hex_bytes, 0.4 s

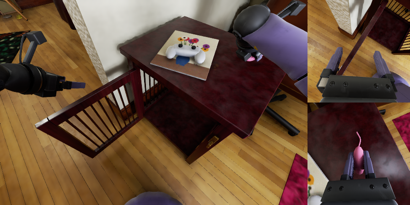R 330 247 365, 65 68 34, 46 0 -89, 19. L -259 284 279, 23 73 64, 94 0 -34, 68. Camera 907, 0 82 58, 100 0 0

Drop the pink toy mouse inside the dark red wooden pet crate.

81D8027EA81180480CC32800800800800800800000
